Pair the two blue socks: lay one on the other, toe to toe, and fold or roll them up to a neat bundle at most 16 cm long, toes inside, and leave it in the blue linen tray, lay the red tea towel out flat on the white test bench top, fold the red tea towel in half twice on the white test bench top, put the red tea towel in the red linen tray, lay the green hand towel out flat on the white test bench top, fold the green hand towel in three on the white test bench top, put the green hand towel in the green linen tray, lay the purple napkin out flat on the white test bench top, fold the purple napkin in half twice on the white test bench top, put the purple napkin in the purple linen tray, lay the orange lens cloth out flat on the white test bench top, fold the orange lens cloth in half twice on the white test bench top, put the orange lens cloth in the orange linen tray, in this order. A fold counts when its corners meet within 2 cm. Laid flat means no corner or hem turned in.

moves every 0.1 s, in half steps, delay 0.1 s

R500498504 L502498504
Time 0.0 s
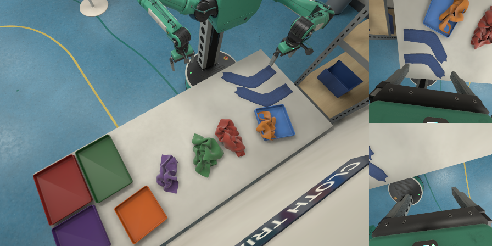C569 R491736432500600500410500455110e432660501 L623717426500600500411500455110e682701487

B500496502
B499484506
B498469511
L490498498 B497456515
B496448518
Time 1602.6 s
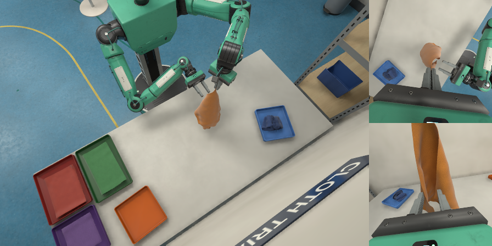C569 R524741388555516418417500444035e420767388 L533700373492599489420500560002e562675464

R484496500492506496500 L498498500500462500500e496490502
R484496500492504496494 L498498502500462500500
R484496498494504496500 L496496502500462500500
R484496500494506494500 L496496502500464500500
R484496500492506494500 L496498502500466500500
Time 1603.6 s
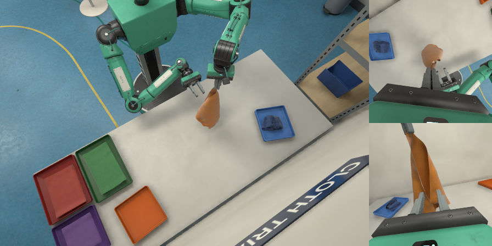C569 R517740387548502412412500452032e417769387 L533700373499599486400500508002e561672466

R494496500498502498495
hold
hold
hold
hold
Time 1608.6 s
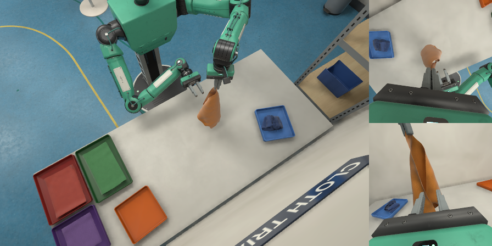C569 R516740386547500412412500453030e416768387 L533700373499599486400500506002e561671466

hold
hold
hold
hold
hold
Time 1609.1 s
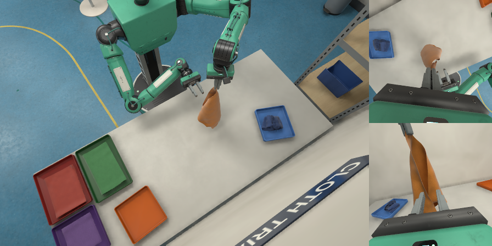C569 R516740386547500412412500453030e416768387 L533700373499599486400500506002e561671466

hold
hold
hold
hold
hold
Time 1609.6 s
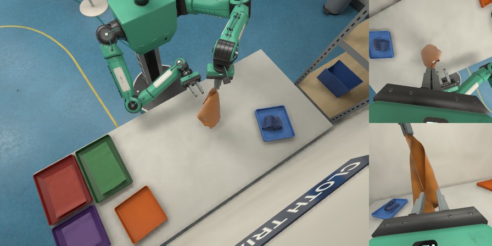C569 R516740386547500412412500453030e416768387 L533700373499599486400500506002e561671466

hold
hold
hold
hold
hold
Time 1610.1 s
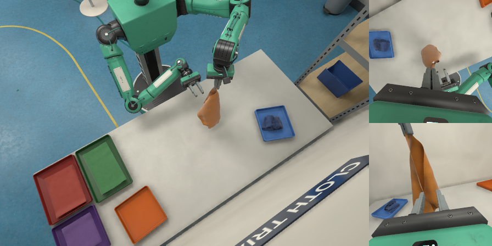C569 R516740386547500412412500453030e416768387 L533700373499599486400500506002e561671466

hold
hold
hold
hold
hold
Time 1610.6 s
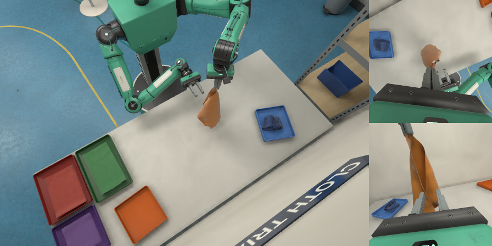C569 R516740386547500412412500453030e416768387 L533700373499599486400500506002e561671466

hold
hold
hold
hold
hold
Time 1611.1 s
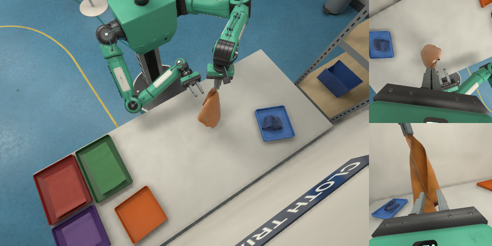C569 R516740386547500412412500453030e416768387 L533700373499599486400500506002e561671466

hold
hold
hold
hold
hold
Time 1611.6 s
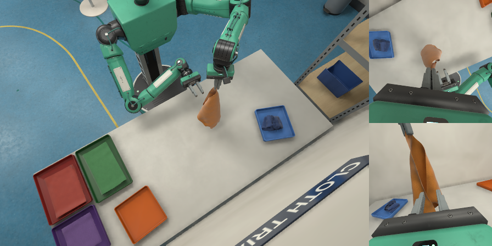C569 R516740386547500412412500453030e416768387 L533700373499599486400500506002e561671466

hold
hold
hold
hold
hold
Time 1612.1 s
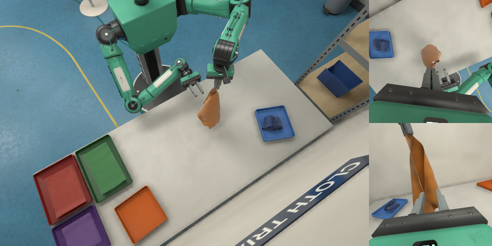C569 R516740386547500412412500453030e416768387 L533700373499599486400500506002e561671466

hold
hold
R496500502500492500500 L496496502
R492502502498486498500 L494492506
R486502500498478498500 L492486508
R484502500498470498504 L494484510
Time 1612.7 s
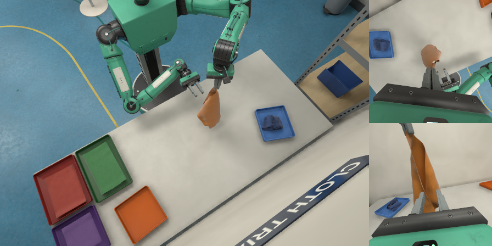C569 R516740387552500414414500448030e413768386 L533699374499599486400500506002e561671466

R484502500498468496500e420482470 L494482510
R484502502498468496500e420478470 L492482510
R484502502498468498500 L492482510
R484502502498466498500 L494482510
R484500502498466496500 L494480508
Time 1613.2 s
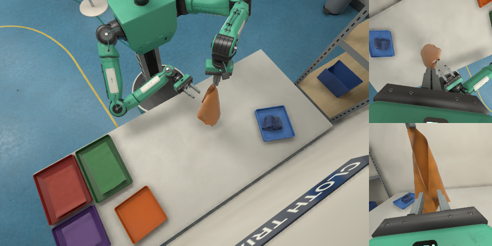C569 R512741386573497432432501427034e393764379 L531695376499599486400500506002e561669468

R484502502498468496500 L494482510
R486502502496468498500e428466486 L494482510
R486502500496468498500e430464488 L494482512
R486502500498466496500e434470492 L494484510
R486504502498466496500e440478498 L494484510
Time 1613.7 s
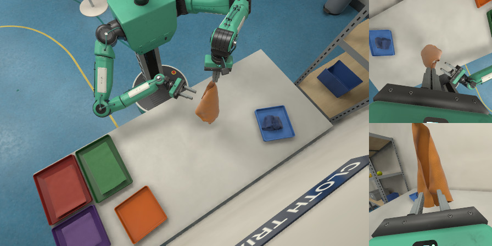C569 R508742386590493457457501410034e373757375 L530691378499599486400500506002e561667468

R486502502498468496500 L494482510
R488502502500468494500 L494480512
R490504502500468492500 L496482512
R490504502500468490504 L496484512
R490504504502470490500 L496484510
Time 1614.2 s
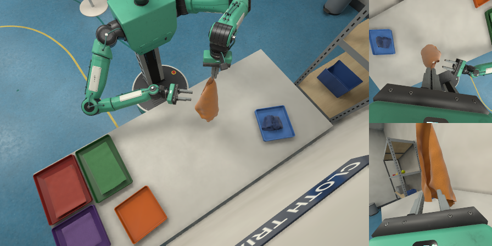C569 R504743386599487489489502401034e358758379 L528686380499599486400500506002e560665469

R490504504502470490500 L494482510
R492504502502468490497 L494482512
R492506502502468490500 L494482512
R492506502502470488500 L496482512
R490504502502470488500e534552540 L496484512
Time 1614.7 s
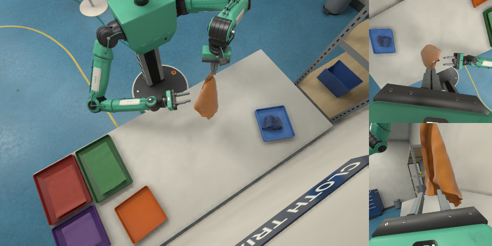C569 R502745386596479517518504402035e360777393 L527682382499599486400500506002e559663470

R490504504502470488500 L496484512
R492504504502470488500 L494484510
R492504502502470490500 L494482510
R492502502502470490505 L494482512
R492502502502468488500 L494482512
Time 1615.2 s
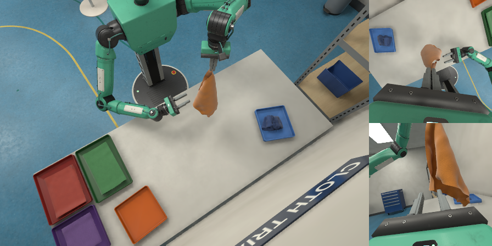C569 R499747386585469541544503410035e368783396 L526678384499599486400500505002e559661471

R496502504502468488500 L494482512e492488502
R506496504504470490497 L494482510e490482504
R516492508506470492500 L494484510e490480506
R524488510506470492500 L494484512e492480506
R528486508508472492500 L496482512500498500500e492484506
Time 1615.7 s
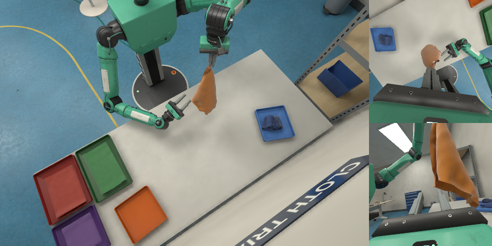C569 R500747386569460560566501425037e379783394 L524674386499599486400500506002e557657473

R524488506506476492500 L496484510e492488502
R516492506504482494500 L496490508
R508494504
L498496504
hold
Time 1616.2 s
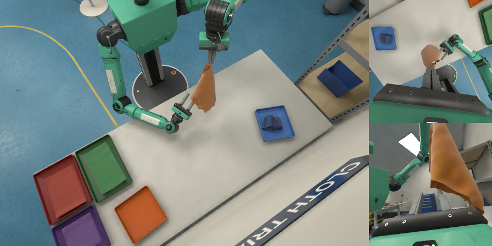C569 R505745387554453570579499439037e393781392 L524671388499599486400500505002e556654475

hold
hold
hold
L500500502
R500498502
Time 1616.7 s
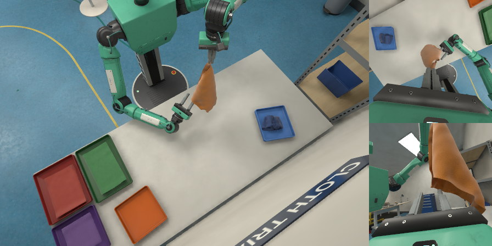C569 R505745387554453570579500439037e393781392 L524671388499599486400500505002e556654475

hold
hold
R500498502
hold
hold
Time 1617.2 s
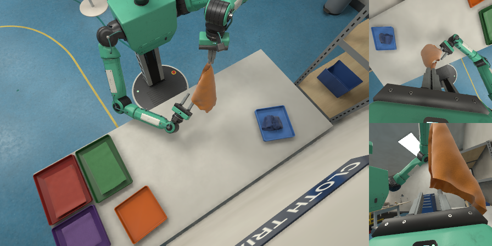C569 R506745387554453570579500438037e393781392 L524671388499599486400500505002e556654475

hold
hold
hold
hold
hold
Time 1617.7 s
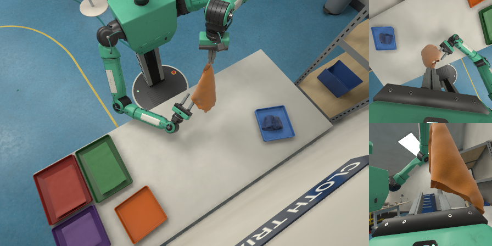C569 R506745387554453570579500438037e393781392 L524671388499599486400500505002e556654475

hold
hold
hold
R508492512
R518486524500500500503
R528478536 L500498504
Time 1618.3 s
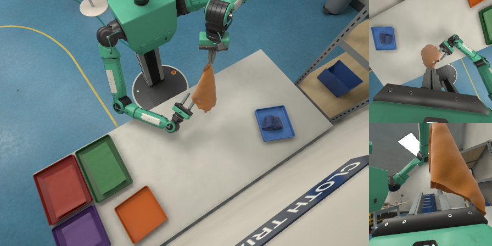C569 R508744389554453570579500438039e395781392 L524671388499599486400500505002e556654475

R534472542500498500495
R530474538
R522482528
R510490514
hold
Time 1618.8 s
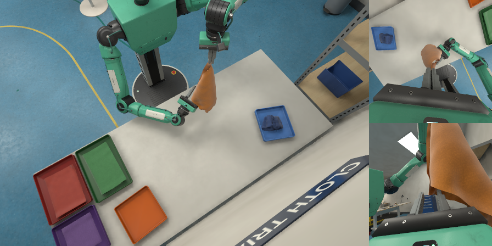C569 R514739397554453570579500439034e399780393 L524671388499599486400500505002e556654475

R498498502
hold
hold
hold
hold
hold
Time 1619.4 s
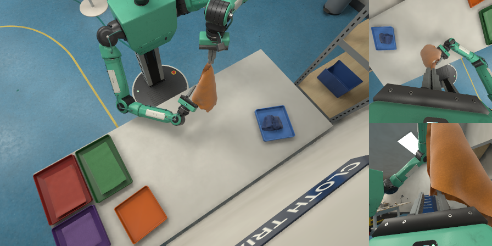C569 R514739397554453570579500439034e399780393 L524671388499599486400500505002e556654475

hold
hold
hold
hold
hold
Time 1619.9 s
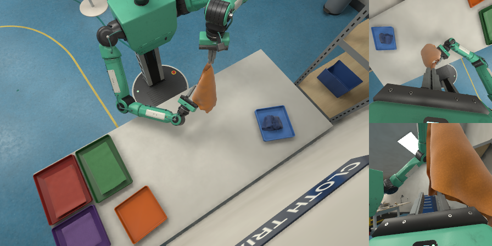C569 R514739397554453570579500439034e399780393 L524671388499599486400500505002e556654475

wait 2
R500500502500500500492
R500500504500500500483
R500498502
R498494502500500500493
R498496502
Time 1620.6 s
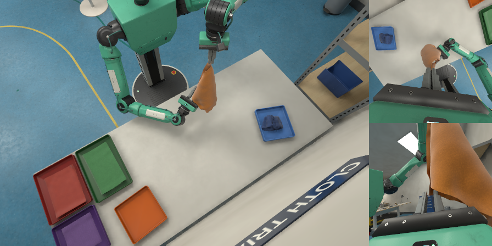C569 R514739397554453570579500439009e399780393 L524671388499599486400500505002e556654475

R500500502500500500491
R500500502
R498496502
R498498502
hold
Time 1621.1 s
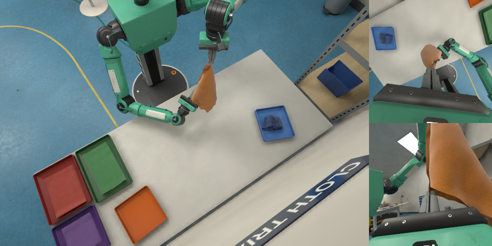C569 R514739397554453570579500439002e399780393 L524671388499599486400500505002e556654475

hold
R498496502
hold
R498498502
hold
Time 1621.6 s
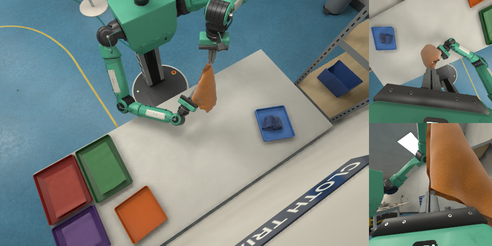C569 R514739397554453570579500439002e399780393 L524671388499599486400500505002e556654475

hold
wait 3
R494500498496502502500 L502500504500494502500
R490500494492504506500 L506502506500490504500
R488500490490506508500 L510502506500486506500
R486500490490506508500 L512502506500484508500
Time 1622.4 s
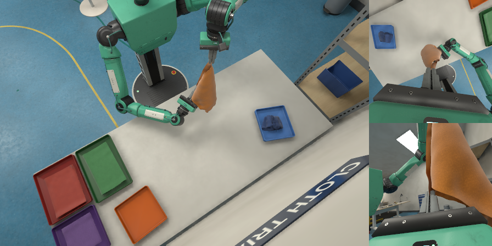C569 R513739396556456570578500438002e397780391 L525672388499599486400499501002e557654475

R484500486488506508500 L512504506500482508500
R484500484488504510500 L512506504500480508500
R484498482486506510500 L514506504500480510500
R482498482486506510500 L516506504500478510500
R482498480486506510500 L516508504500478510500
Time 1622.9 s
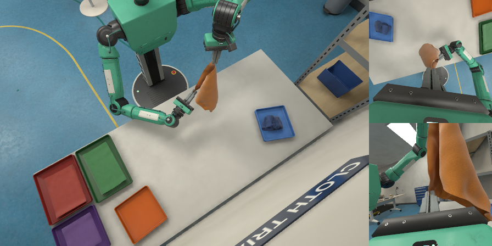C569 R509739391563470571575499433002e388773385 L529673389492599485402490483002e561657478

R484496480484506512500e478476480 L516510504500478510500
R484496476484508512500e478472480 L518510502498476510500
R484496476484508512500e476468478 L520512502498474510500
R484494474482508512500 L520514502500474512500
R484494474482508514500 L520514500500474512500e512512510
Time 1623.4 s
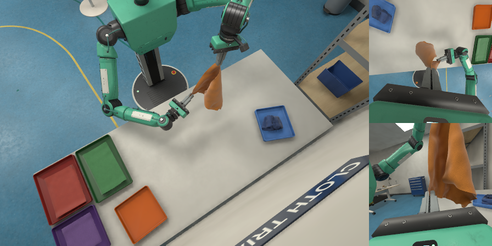C569 R505739385570487570571497429002e381765379 L534677389487598482410481462002e566660481

R484492470482508514500 L522514498500472512500e512510510
R484492470482508514500 L520514498500472512500e514514508
R486490468480508514500 L520518498500472512500e516516508
R488490468480508514500 L520520496498472512500
R490490466480510514500 L522522496500470514500
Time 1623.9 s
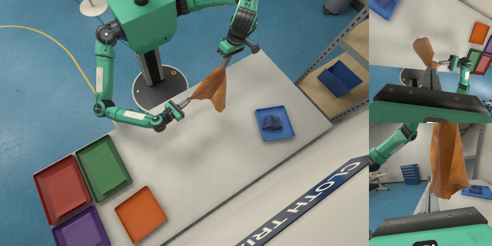C569 R501737377575506566566494425002e376756374 L539681388481596479423472442002e569662484

R490488466480510514500 L522520496500470514500
R490486466480508514500 L522520494498472512500
R490486466480508514500 L520522494498472512500
R492486464480510514500 L520524492500470514500
R494484462480510514500 L520524490500470514500
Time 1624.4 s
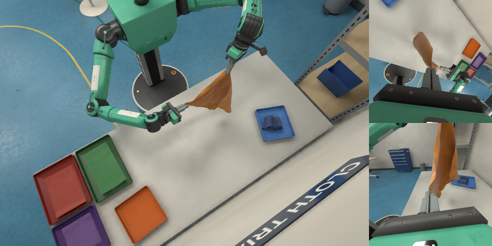C569 R499735368577527557562488422002e372744369 L545687386476593473445464424002e574667487

R496484462482510516500 L522526490500470512500e508514506
R496484464482510516500 L520526488500470512500e508512506
R498482466480508514500 L518524488498470512500e508514504
R500482466480508514500 L518526488498472512500
R502482466480508514500 L518528486500472514500
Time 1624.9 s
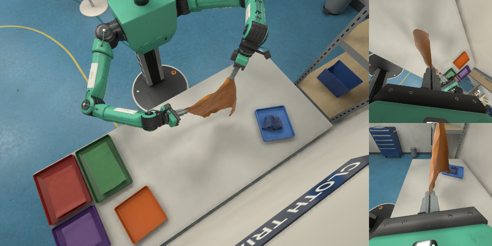C569 R498731357577547544557482420002e373732365 L550694382474590466473459413002e577671490

R502480466480510514500 L516526484500472514500
R502482468482510514500 L514526486500472512500
R502482470482508512500 L514526486498472510500
R502480470482508512500 L514526486498474510500
R504480470482508512500 L512526486500476512500
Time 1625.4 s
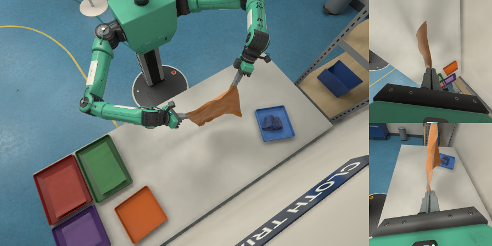C569 R499726348572563529553476419002e376722363 L555702378474587459501458409002e579675491

R506482470484508512500 L510524484500476512500
R506484472484508512500 L510524484500476510500e500506494
R506482474484506512500 L508522484498476508500
R506482476486506510500 L506520486498478508500
R508482476486506510500 L508520486500480510500
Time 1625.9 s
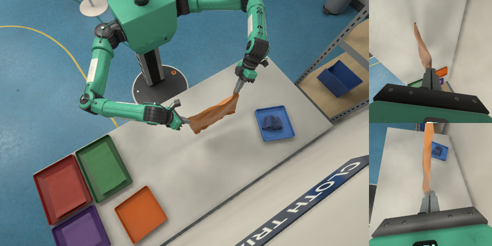C569 R501722339566574514551470420002e381713362 L558709373475585453525459412002e580678491

R508486476486506510500 L508520486500480510500
R508486478488506508500 L506520486500482508500
R506486480488506508500 L504516488500484506500
R504486484488506506500 L504514488498484506500
R504488486490504506500 L502512490498486506500
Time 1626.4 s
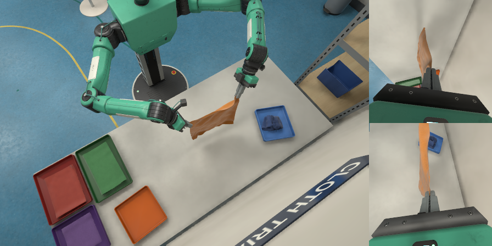C569 R503718332559581501550464421002e388705362 L560715368477583448544462419002e580681489

R502492492 L502506496500492504500
L500500500
hold
R498498502
hold
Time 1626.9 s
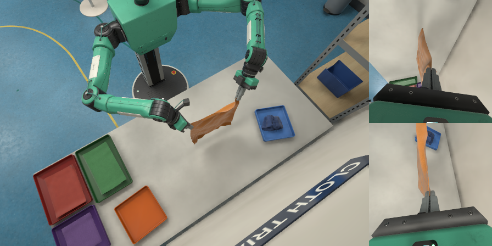C569 R504717331557582498550463421002e389704362 L561717367478582447549463421002e580681489

hold
hold
hold
hold
hold
